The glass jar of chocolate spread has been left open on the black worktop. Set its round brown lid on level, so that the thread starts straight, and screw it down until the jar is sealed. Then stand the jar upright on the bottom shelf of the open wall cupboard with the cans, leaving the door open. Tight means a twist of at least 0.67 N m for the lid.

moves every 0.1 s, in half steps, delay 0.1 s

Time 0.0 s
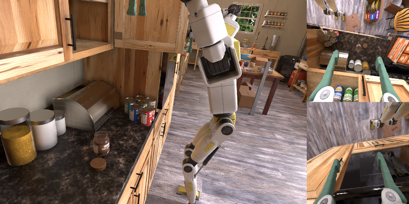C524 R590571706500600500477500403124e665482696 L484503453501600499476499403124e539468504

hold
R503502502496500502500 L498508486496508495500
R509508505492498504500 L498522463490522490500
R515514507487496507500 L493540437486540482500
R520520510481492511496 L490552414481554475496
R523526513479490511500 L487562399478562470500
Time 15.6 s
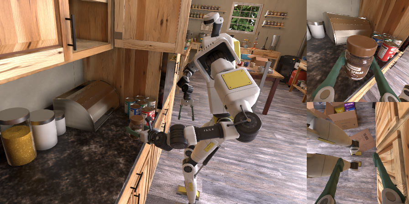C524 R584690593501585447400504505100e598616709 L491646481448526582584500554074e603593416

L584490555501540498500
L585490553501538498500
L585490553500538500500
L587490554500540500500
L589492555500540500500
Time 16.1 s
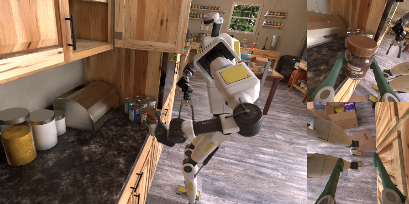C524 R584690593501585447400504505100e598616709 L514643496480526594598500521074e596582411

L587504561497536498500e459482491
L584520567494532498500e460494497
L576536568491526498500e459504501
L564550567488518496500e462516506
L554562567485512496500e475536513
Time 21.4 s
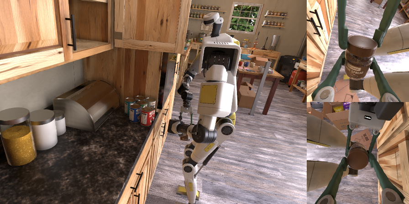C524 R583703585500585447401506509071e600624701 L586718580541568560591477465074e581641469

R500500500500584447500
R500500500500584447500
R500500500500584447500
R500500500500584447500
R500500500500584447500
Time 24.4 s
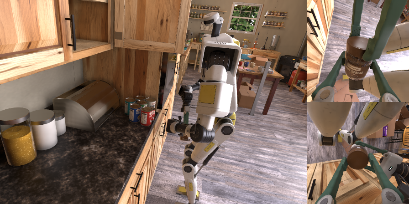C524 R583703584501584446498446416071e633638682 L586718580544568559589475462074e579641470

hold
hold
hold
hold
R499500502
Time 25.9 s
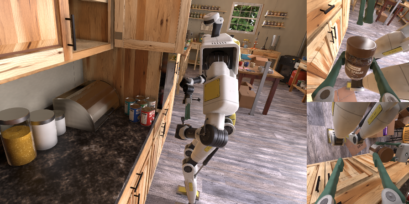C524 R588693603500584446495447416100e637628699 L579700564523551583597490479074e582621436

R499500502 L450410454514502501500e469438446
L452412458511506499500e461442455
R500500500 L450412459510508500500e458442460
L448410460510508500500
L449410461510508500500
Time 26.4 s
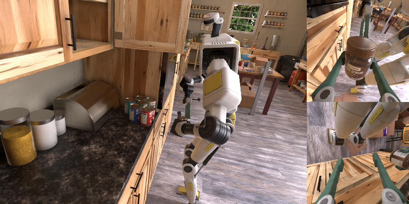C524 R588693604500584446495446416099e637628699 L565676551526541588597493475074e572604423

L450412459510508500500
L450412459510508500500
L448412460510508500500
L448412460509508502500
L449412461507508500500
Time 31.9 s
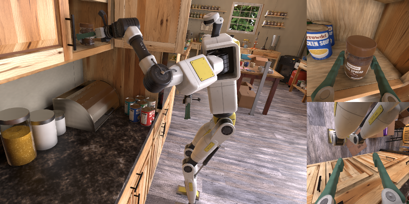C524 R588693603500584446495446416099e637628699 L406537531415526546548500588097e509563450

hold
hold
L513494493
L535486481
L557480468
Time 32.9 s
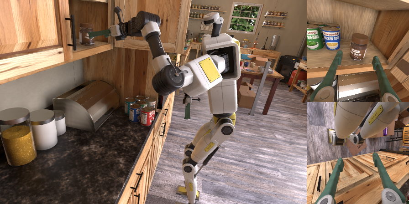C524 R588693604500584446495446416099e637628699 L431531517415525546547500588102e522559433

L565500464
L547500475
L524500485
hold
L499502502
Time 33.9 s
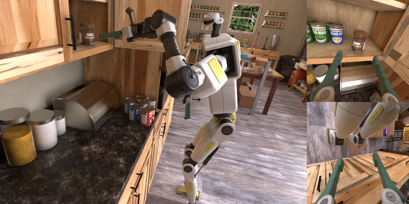C524 R588693603500584446495446416099e637628699 L442531511415526546548500588102e531557425

hold
hold
hold
hold
hold
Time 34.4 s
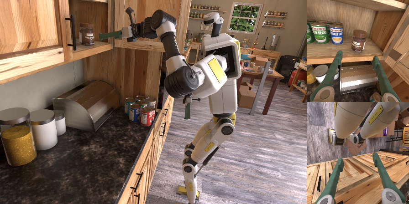C524 R588693603500584446495446416099e637628699 L442531511415526546548500588102e531557425

done
